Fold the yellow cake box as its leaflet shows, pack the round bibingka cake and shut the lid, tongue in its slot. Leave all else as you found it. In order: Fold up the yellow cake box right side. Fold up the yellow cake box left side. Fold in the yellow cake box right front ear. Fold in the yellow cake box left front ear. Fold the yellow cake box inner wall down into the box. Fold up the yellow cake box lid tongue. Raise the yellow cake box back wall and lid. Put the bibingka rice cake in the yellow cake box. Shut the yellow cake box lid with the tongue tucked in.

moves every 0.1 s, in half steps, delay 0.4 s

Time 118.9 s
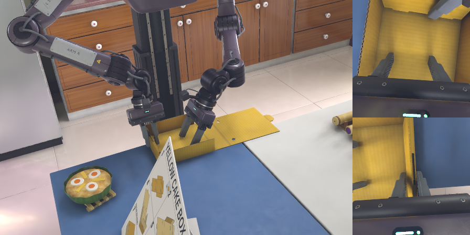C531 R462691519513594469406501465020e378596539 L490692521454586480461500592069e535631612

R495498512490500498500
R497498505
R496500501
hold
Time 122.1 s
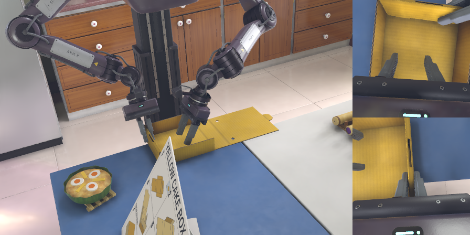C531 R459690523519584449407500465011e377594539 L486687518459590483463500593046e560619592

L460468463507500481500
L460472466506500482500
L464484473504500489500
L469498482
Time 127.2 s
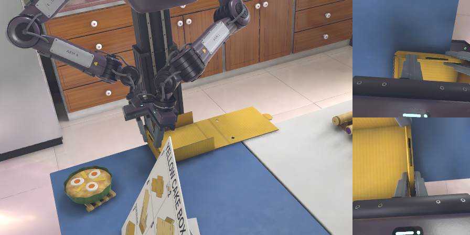C531 R459690524520584450407501465013e377594539 L468681502476597490465501594000e533606566

R501500502500500500490
R501500502500500500509
hold
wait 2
R501500502500500500490
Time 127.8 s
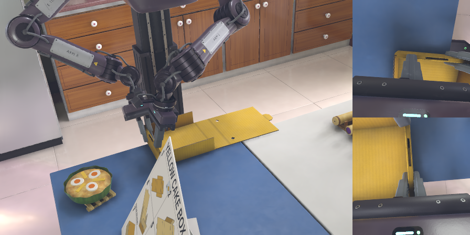C531 R459690523520584449406500465009e377594539 L468681503476597490465501594000e533606566

hold
R501500502500500500509
hold
R501500502500500500490
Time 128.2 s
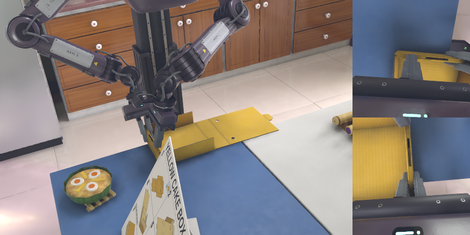C531 R459690523519584449406500465009e377594539 L468681503476597490465501594000e533606566

R501500502500500500515
R501500502500498500495
L501512504
R501500502500500500500 L501514504
R501498502500500500489 L502516506
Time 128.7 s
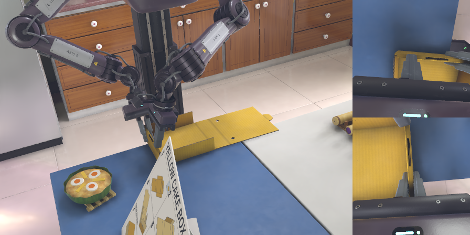C531 R459690523520584449406501465009e377594539 L468681503476597490465501594000e533606566

L504518505
L501520504
L501522504
L501522504
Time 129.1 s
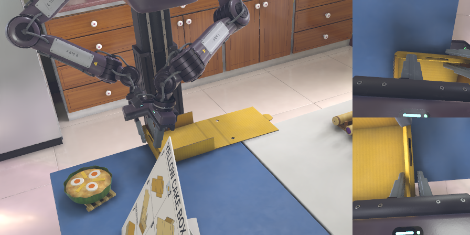C531 R459690524520584449407501464020e377594539 L467681502476596490465501594000e533606566

hold
hold
hold
hold
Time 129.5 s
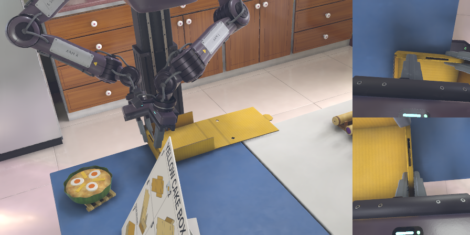C531 R459690523520584449407501465010e377594540 L468681502476596490465501594000e533606566

L501522504
L500524503
L500526503
L500528503
hold
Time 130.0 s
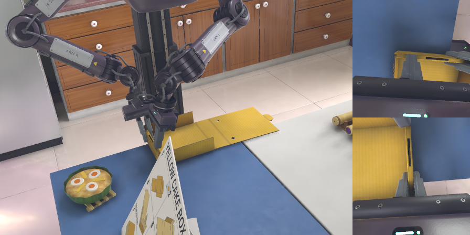C531 R459690523520584449407501465010e377594540 L468681502476597490465501594000e533606566

L501530504502498499500
hold
hold
hold
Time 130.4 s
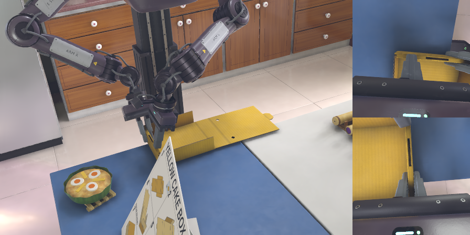C531 R459690523520584449406501465010e377594540 L467681502475596490465501594000e533606566

L501530504502498499500
hold
hold
L502524506
L502518506
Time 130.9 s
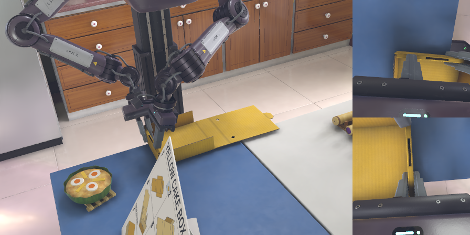C531 R459690523520584449406501465010e377594540 L467681502475596490465500594000e533606566

L502512506
R501498502 L502506506
L502500506
L502494506
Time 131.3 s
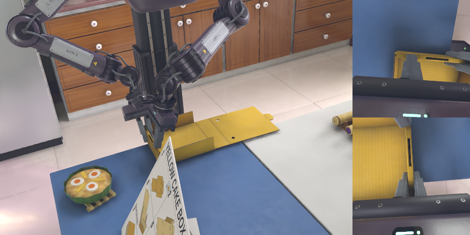C531 R459690523520584449407501465010e377594540 L467681502475596491465500594000e533606566

L502488506
L503486503
L503490503
hold
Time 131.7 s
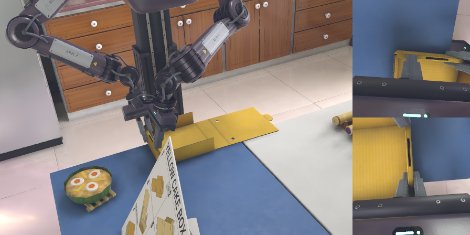C531 R459690523520584450406501465010e377594540 L468681503476597491465500594000e533607566

hold
hold
R500500503500500500513
hold
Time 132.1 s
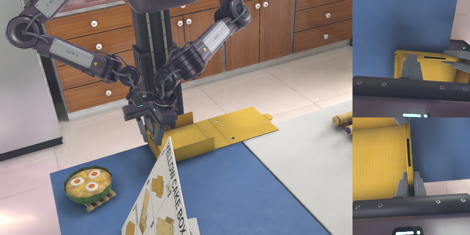C531 R459690523520584450407501464009e377594539 L468679503476597491465500594000e534606566

hold
hold
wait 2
L511494506500494500514
L530486516502482499509
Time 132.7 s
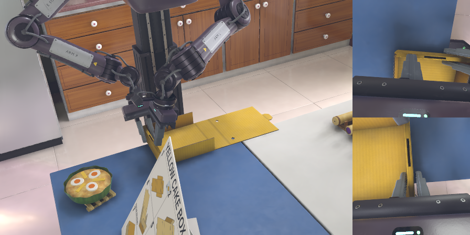C531 R459690523520584450407501464022e377594539 L468679503476597491465500593000e534606566

R502496506498500501508 L544482523502474496516
R501488510 L547482523502474496500
R496480514 L547484523502474496516e529510515
R493474517 L545484525505472496500
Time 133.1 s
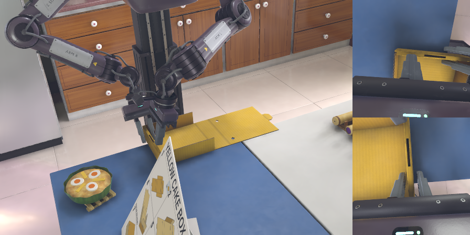C531 R459690523520584450407501464022e377594540 L470678504477597490461500592000e535607567

R494462524500500500510 L543484526505472496517
R492450528 L543484526502474496500e531502508
R491444526500500500510 L545484525502474496508e546482495
R496444520 L547482523503472497500e557462480
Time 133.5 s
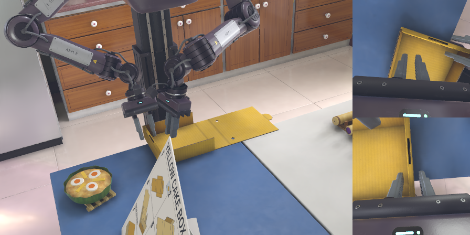C531 R459687525520584449407500464030e376593540 L480675508482598487443500582022e542611572

R498458513 L535486520503478497500e545462479
L518494511
R500496503
hold
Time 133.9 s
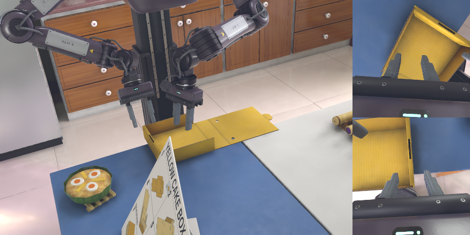C531 R457676530520584450407501464050e373589541 L489671513487598486427500568040e550611574

hold
hold
hold
R505498506
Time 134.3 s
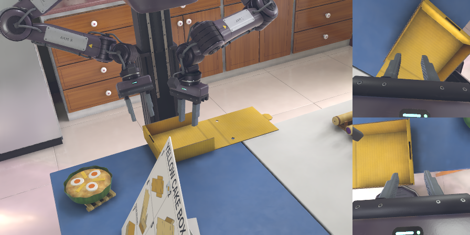C531 R456672531520584450407501464050e372588541 L492670515489598486422500563040e556606572

hold
R502498506
hold
hold
R511500501498488501505 L522500513503492503500e526494506
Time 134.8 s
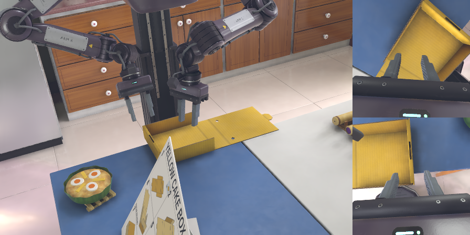C531 R457672531520584450407501464050e372588541 L492670515489598486423500563040e556606572

R524500498500476503500 L542504524505484509500e553490518
R529500496501472502500 L552506529504482510500e560488527
R527500498501470502508 L550506528504482510500e559486528
R524500498501470504500 L549508529506482510500e556484528
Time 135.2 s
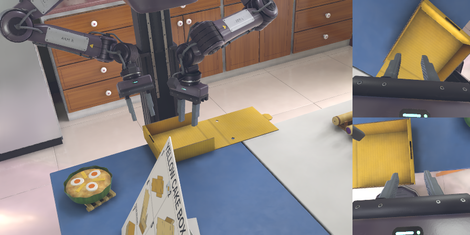C531 R457672531520584450407501464050e372589541 L492670515489598486423500563040e556606572

R524500498503470503503 L548508528506482510503e553484531
R524502498501470502500 L548508528505482509500e553482534
R524502498501470502503 L548506528505482509500e550480536
R526502499503470503500 L548506528504482510500
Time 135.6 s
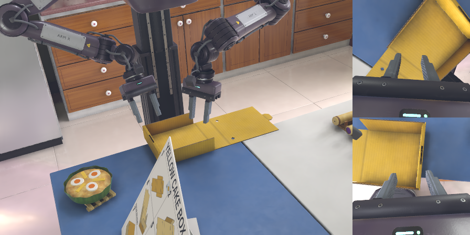C531 R462673530528585455416499446058e370584540 L502671520484598488415493553040e569604577

R526500499501472504503 L548506528504482510494
R524502498500472503500 L548508528506482510500
R524500498501470502500 L549506526506482510500
R524500498503470503500 L549506526505482509504
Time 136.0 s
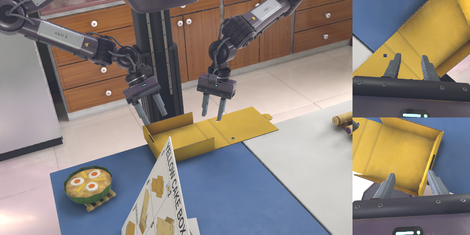C531 R467673528536586463430498429064e370581539 L513673526479597489410485540043e580600585

R524500498503472503505 L548508528505482509500
R526500496501472502500 L548508528504482510500
R523502496500470503503 L548506528504482510500e528482545
R524500498500470503500 L548506528505482509500
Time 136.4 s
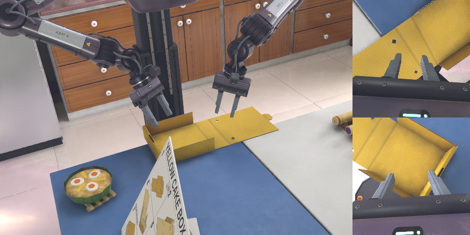C531 R473674527541587472448497415067e372581536 L523675532473596490407476526037e588599596

R523500496501472504503e526502475 L546506526505482509503
R523500496503472503500 L546506526505482509500
R522502494501470502503 L546508526505482509496
R521502497501470502500 L546508526504482510500
